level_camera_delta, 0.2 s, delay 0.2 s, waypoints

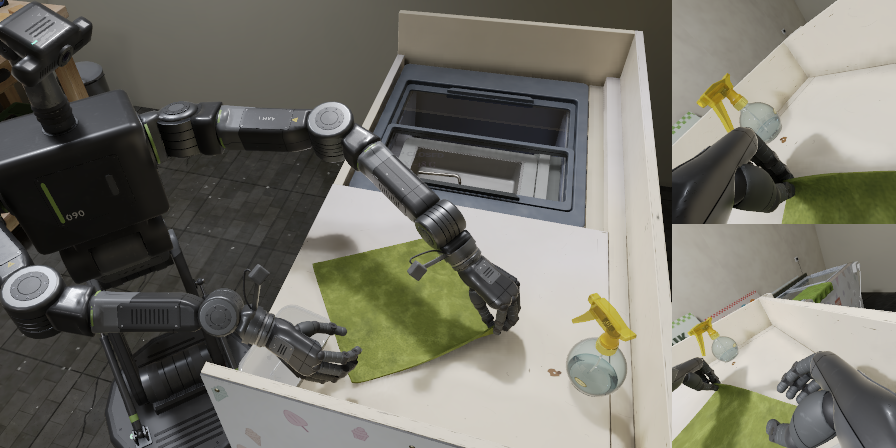R -27 836 548, 78 49 39, 45 0 -89, 33, tips 15 23 124, 21 71 125, 4 71 125, -13 71 122, -27 74 109. L 249 889 606, 18 97 -18, -70 26 66, 0, tips 12 -39 125, 17 -51 126, 4 -50 126, -13 -47 122, -28 -49 109. Camera 919, -4 70 71, 100 5 0

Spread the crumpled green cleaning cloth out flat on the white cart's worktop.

R470450510501498500501t500500500i500500500m500501500r500500500l499500500 L500501500500502500500t505475490i503516493m500507497l500500500
